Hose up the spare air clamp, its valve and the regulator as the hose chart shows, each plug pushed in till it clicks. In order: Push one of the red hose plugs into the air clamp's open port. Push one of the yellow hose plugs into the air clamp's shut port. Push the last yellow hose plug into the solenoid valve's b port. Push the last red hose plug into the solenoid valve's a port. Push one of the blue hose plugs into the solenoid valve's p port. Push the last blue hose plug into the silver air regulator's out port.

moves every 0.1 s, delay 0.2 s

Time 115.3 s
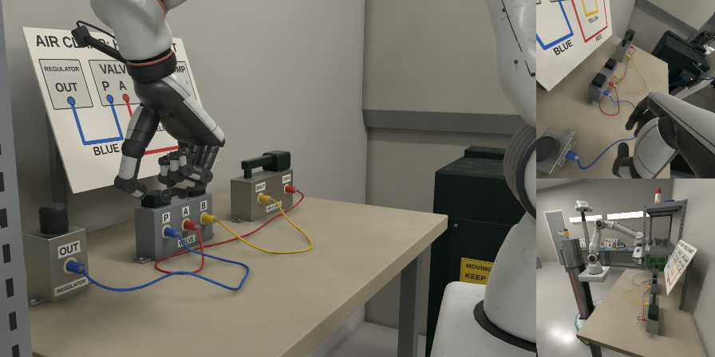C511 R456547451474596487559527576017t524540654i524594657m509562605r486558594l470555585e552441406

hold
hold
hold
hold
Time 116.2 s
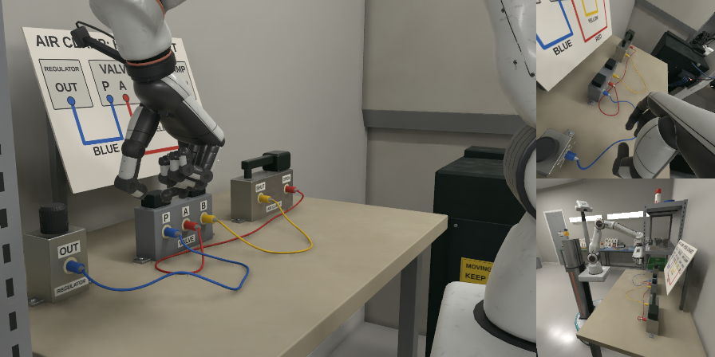C511 R456547451475596487560526576017t524540654i524594657m509562605r486558594l470555585e552441406

done
